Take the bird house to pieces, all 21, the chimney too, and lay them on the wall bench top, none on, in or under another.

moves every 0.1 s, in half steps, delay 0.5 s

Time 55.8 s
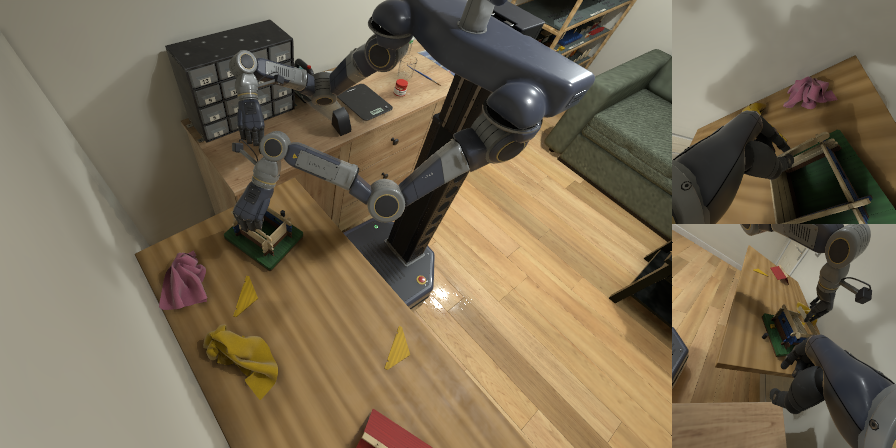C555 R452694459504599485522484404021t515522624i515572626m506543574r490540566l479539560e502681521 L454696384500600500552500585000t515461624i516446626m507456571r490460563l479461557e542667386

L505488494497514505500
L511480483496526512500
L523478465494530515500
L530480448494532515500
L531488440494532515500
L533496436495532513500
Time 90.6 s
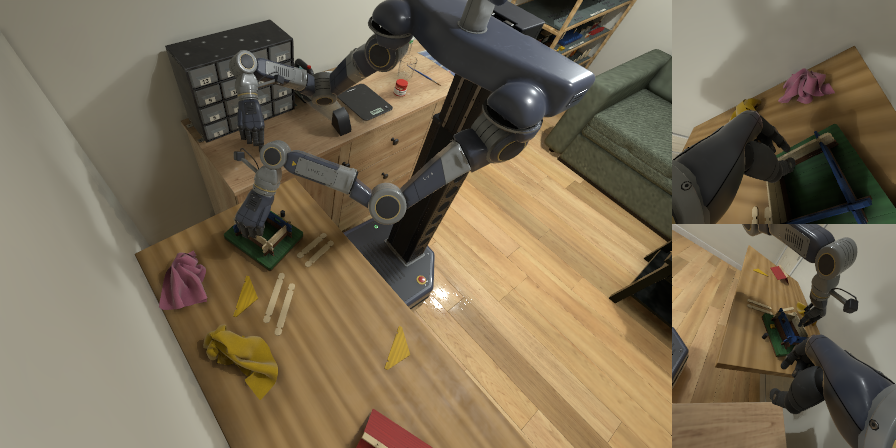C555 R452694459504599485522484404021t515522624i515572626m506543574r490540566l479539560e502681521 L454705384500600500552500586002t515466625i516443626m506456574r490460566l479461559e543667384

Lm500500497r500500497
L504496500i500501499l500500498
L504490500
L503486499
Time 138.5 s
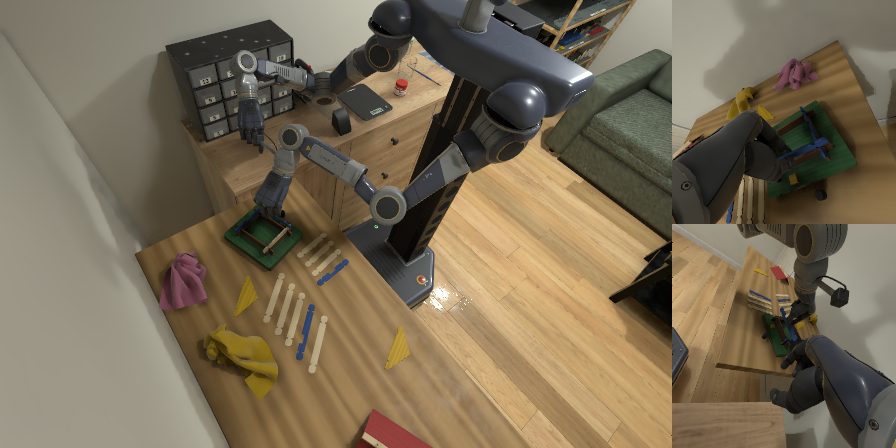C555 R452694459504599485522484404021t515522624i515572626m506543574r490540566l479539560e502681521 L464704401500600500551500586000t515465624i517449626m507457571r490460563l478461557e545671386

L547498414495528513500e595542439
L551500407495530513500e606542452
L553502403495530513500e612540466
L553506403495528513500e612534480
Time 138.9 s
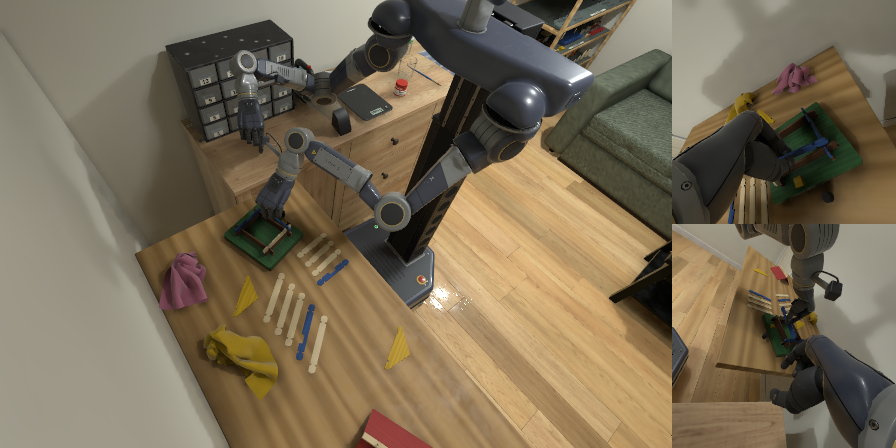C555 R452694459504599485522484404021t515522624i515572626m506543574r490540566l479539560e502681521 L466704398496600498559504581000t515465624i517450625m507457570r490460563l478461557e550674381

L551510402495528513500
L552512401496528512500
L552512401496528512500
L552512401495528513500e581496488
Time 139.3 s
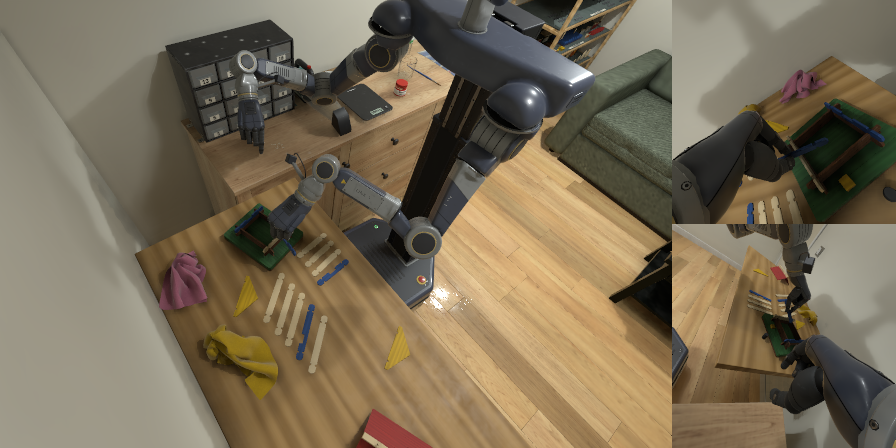C555 R452694459504599485522484404021t515522624i515572626m506543574r490540566l479539560e502681521 L475704380485599496575514565000t515465624i517450625m507457570r490460563l478461557e570683368

L552514401494528512500e575480474
L552514401494528512500
L551514402495528513500
L550514404495528513500
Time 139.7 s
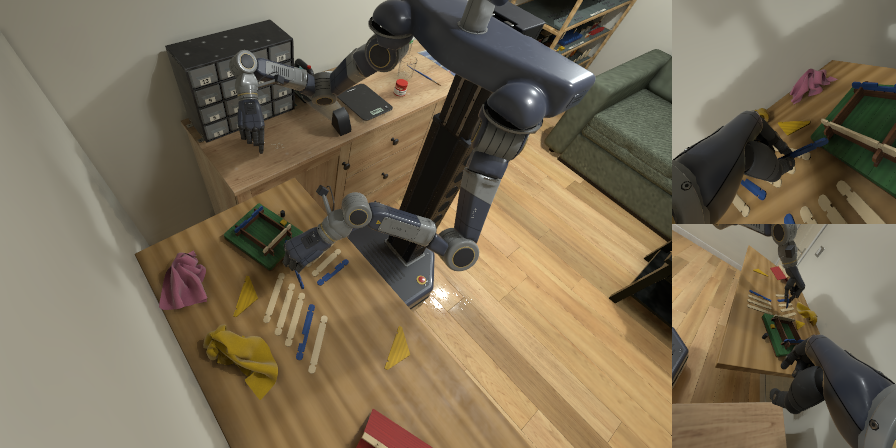C555 R452694459504599485522484404021t515522624i515572626m506543574r490540566l479539560e502681521 L485706359475597498585523547000t515465624i517450625m507457570r490460563l478461557e594690366

L548520408495528513500
L544528412495528513500
L534534430495530513500
L527536449495528513500
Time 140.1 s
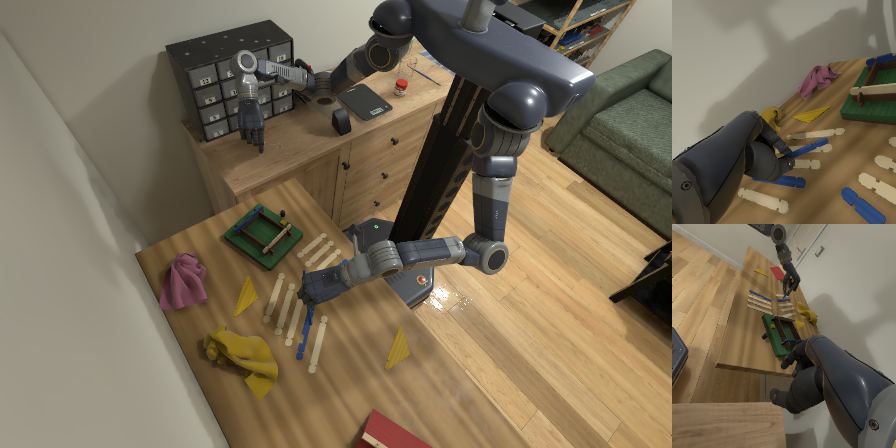C555 R452693459504599485522484404021t515522624i515572626m506543574r490540566l479539560e502681521 L495709337466594500591533526000t515465624i517450625m507457570r490460563l478461557e611686362

L518530466494522511500
L512522481496514507500
L506510492
hold
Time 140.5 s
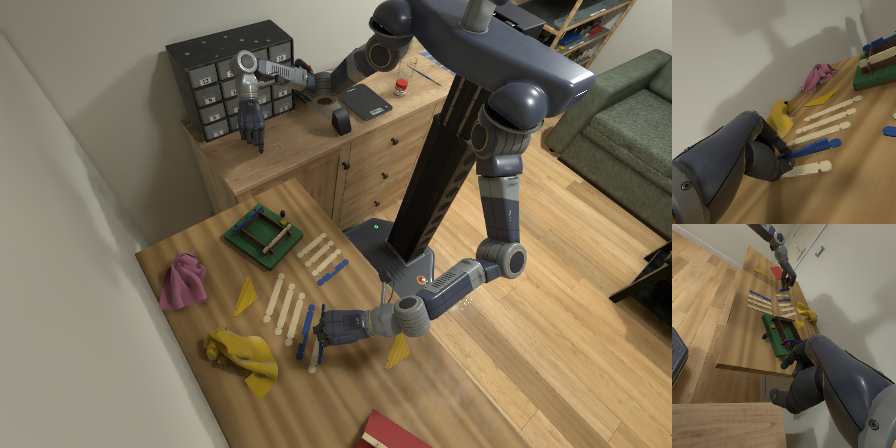C555 R452693459504599485522484404021t515522624i515572626m506543574r490540566l479539560e502681521 L506714316457590505590542506000t515465624i517450625m507457570r490460563l478461557e615681356

hold
hold
hold
hold
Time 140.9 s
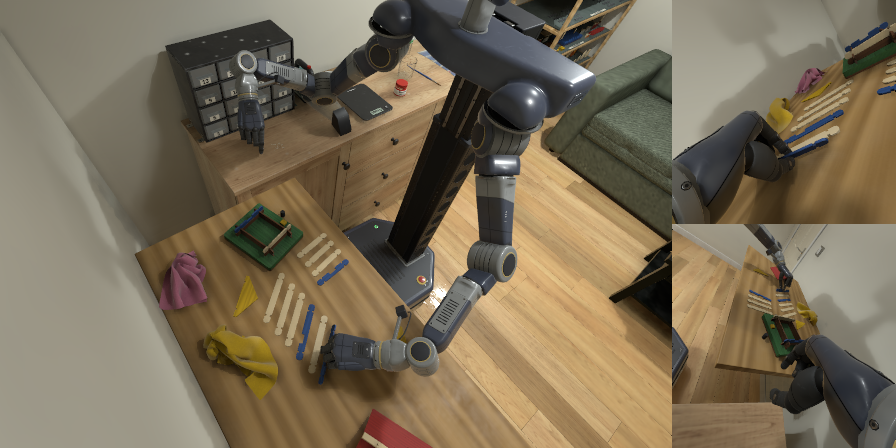C555 R452694459504599485522484404021t515522624i515572626m506543574r490540566l479539560e502681521 L509721308451587510586550490000t515465624i517450625m507457570r490460563l478461557e608680353

hold
L503498504
hold
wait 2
Lt500497499
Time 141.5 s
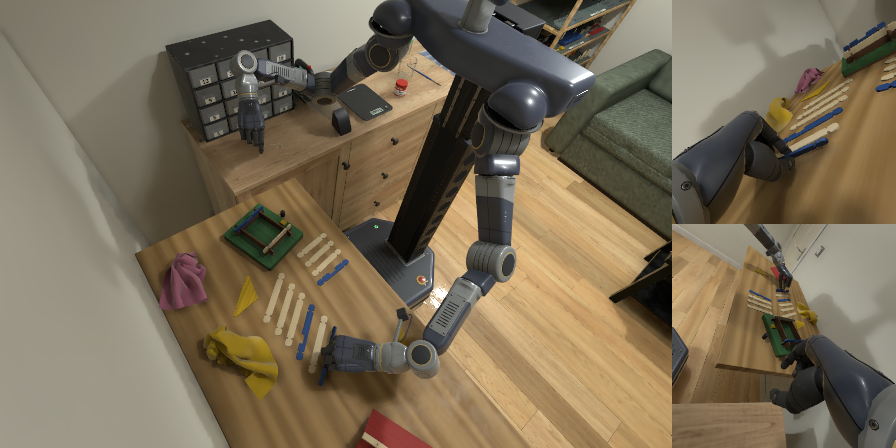C555 R452694459504599485522484404021t515522624i515572626m506543574r490540566l479539560e502681521 L510721307451587510586550490000t515465624i517450625m507457570r490460563l478461557e608679353

Lt500499500i500499500
Lt500501500
Lt500502500i499497501
Lt500503500i499495502
Lt500506499i498488501m500500501r500500501l500500501
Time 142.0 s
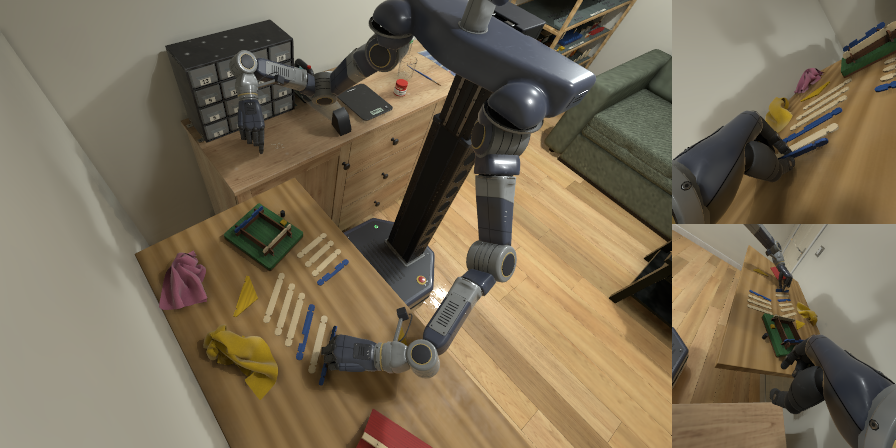C555 R452694459504599485522484404021t515522624i515572626m506543574r490540566l479539560e502681521 L510721308451587510586550490000t515465624i517450625m507457570r490460563l478461557e608680353

Lt500513500i498483500m500500503r500500502l500500502
Lt500514500i498485500
Lt500514500i499491500r500500502
Lt500512500i500497500m500500502l501500501
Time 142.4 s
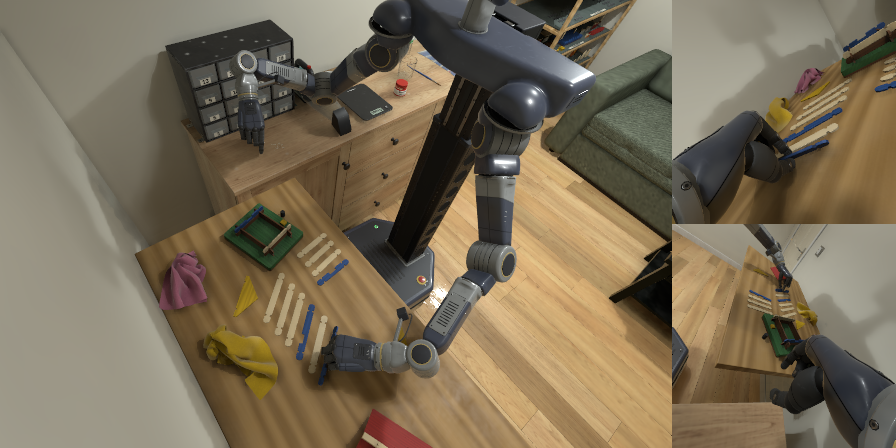C555 R452694459504599485522484404021t515522624i515572626m506543574r490540566l479539560e502681521 L510721308451587510586550490000t515468625i517450625m507457570r490460563l478461557e608679353

L504502500t500512500r500500501
L506502501r500500501
L511502501t500510501
L513500500
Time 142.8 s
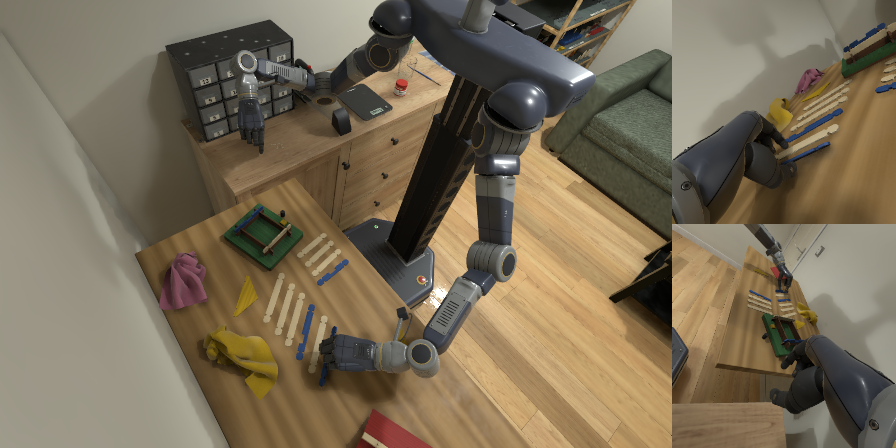C555 R452693459504599485522484404021t515522624i515572626m506543574r490540566l479539560e502681521 L510720308451587510586550490015t515475624i515434626m507457573r490460564l478461559e608679353

L516494499
L519486499
L511480508498504499500t499504501
L492480528495508493500t500494501
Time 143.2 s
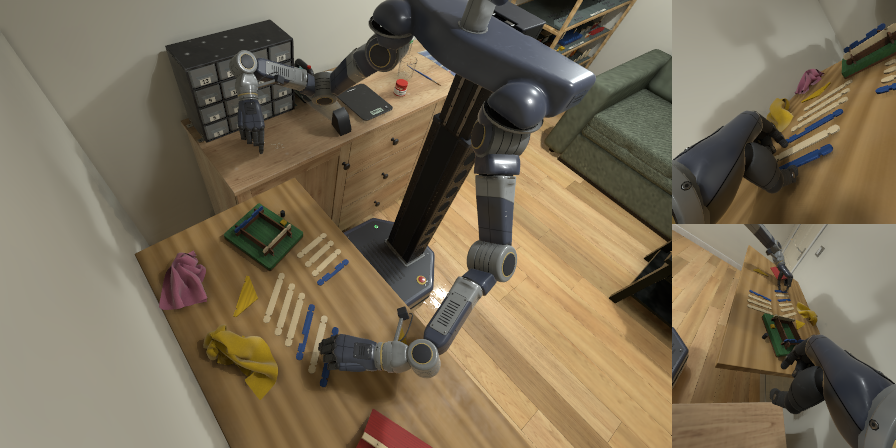C555 R452694459504599485522484404021t515522624i515572626m506543574r490540566l479539560e502681521 L510720308451587510586550490020t515480623i515433626m507457574r490460566l479461559e608679353

L472480553494512486500t500489501e504488488
L458478575495512484500t500487500e500486487
L452476588494512486500e495488488
L448476595494512486500e485488485
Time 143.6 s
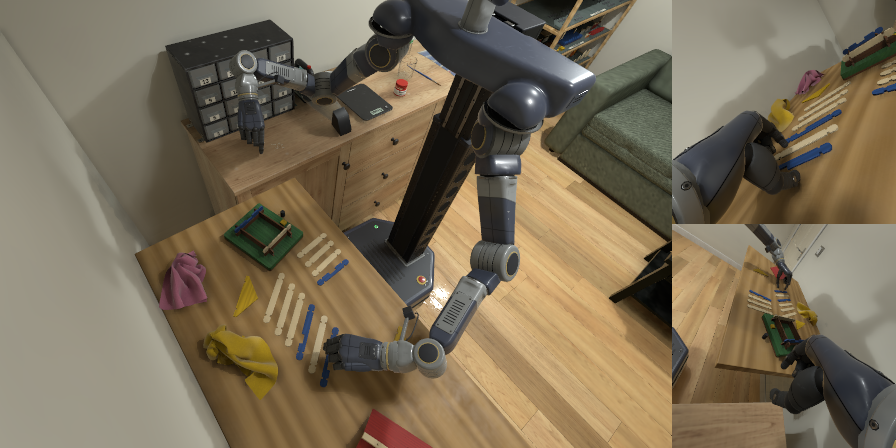C555 R452694459504599485522484404021t515522624i515572626m506543574r490540566l479539560e502681521 L513718307451587510586549490028t515487624i515433626m507457574r490460566l479461559e610680353

L447478597494512486500e474484480
L447480597494514486500e465478477
L446482598494514486500e454474476
L446484598494512486500e444472478
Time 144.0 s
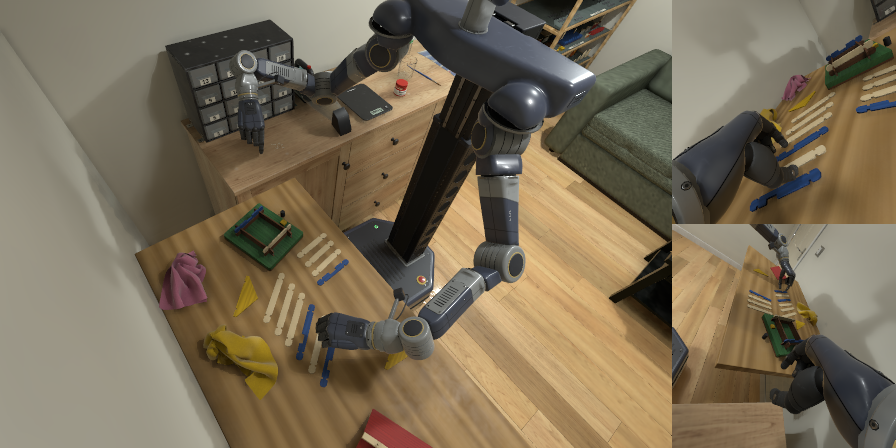C555 R452693459504599485522484404021t515522624i515572626m506543574r490540566l479539560e502681521 L506714320461592510590540480017t515477625i515433626m507457574r490460566l479461559e612678352

L446484598493512487500e434470479
L446484598493512487500
L449486598492512485500
L450488596494512486500
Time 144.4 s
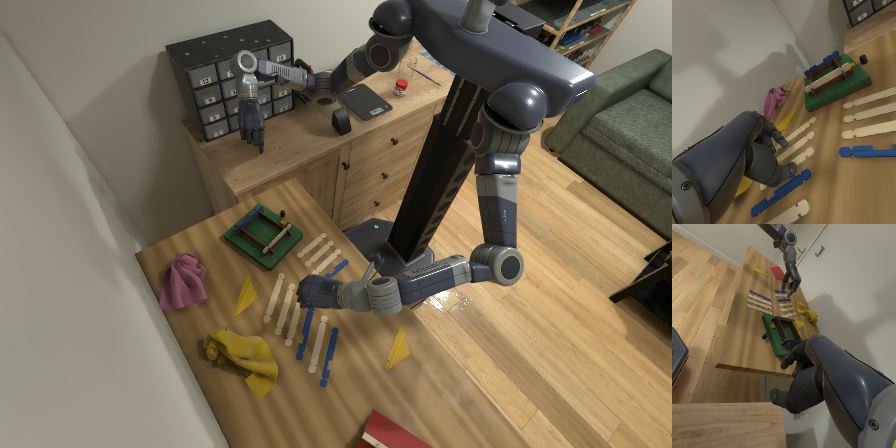C555 R452693459504599485522484404021t515522624i515572626m506543574r490540566l479539560e502681521 L495710341473596509591528469015t515474625i515433626m507457574r490460566l479461559e607674348

L452492588494512486500e409464509
L459496574494512486500e417462513
L470500557495510488500
L482504538497508492500
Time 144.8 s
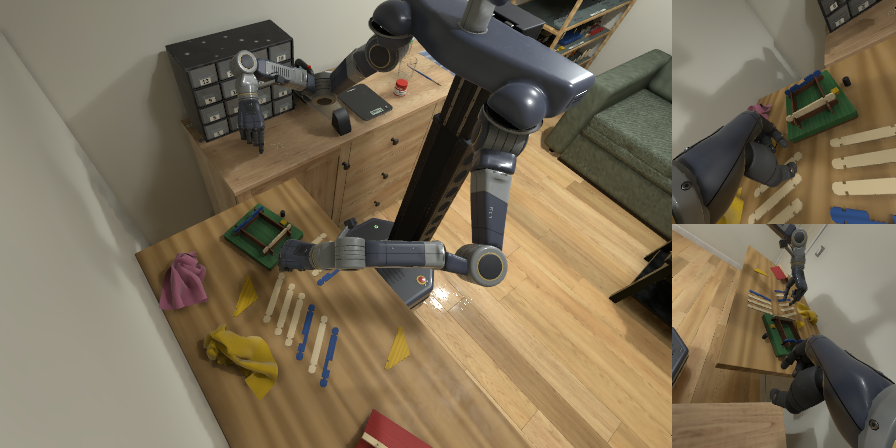C555 R452694459504599485522484404021t515522624i515572626m506543574r490540566l479539560e502681521 L483707363485599505590516460014t515474625i515433626m507457574r490460566l479461559e593667343

L492502520497504496500
L498500508
hold
hold
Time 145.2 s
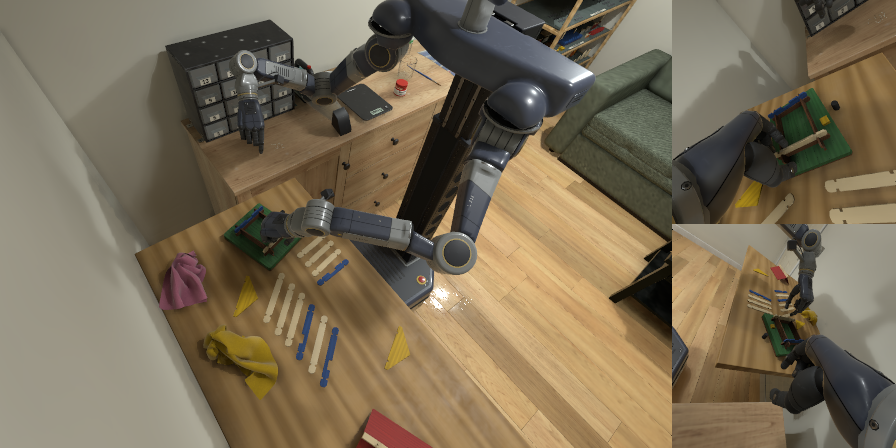C555 R452694459504599485522484404021t515522624i515572626m506543574r490540566l479539560e502681521 L473706381497600501587503451014t515474625i515433626m507457574r490460566l479461559e573660345

hold
hold
hold
L504500497
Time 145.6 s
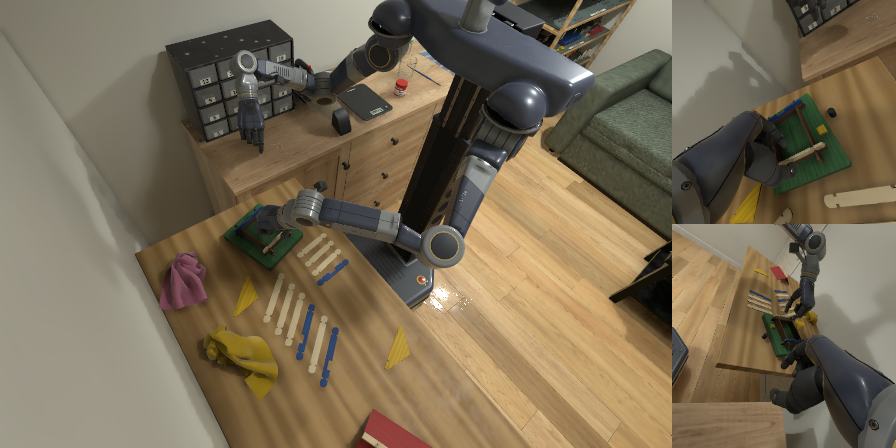C555 R452694459504599485522484404021t515522624i515572626m506543574r490540566l479539560e502681521 L471706385500600500586500449014t515474625i515433626m507457574r490460566l479461559e566658347

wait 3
L503506499t500495500i500506500
L502514501
L502518501t500495500i500506500
L503518499t500495500i501507500
